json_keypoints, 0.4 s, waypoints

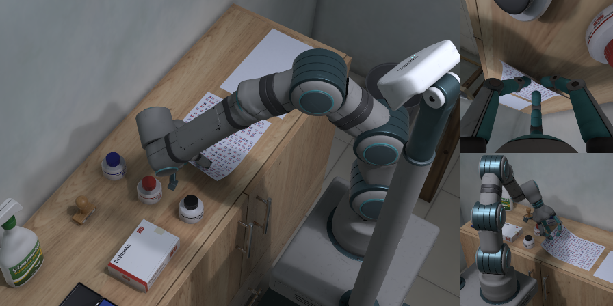R 496 17 862, -1 -47 -88, 100 -3 0, 25, tips 0 -23 177, 18 10 177, -20 11 177. Camera -168 1001 2431, 30 -53 -79, -85 -53 4
{"arm": {"points": [497.9, 72.9, 968.0, 473.6, 17.4, 862.0, 518.6, 15.9, 862.1], "thumb": [0.0, -23.0, 177.3], "index": [18.3, 10.3, 176.7], "middle": [-19.9, 11.4, 176.6]}}

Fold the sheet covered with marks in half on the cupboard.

{"arm": {"points": [497.8, 69.4, 973.7, 469.7, 14.0, 867.7, 522.4, 12.2, 867.8], "thumb": [0.0, -25.7, 177.7], "index": [22.3, 13.3, 178.7], "middle": [-22.9, 13.4, 178.6]}}
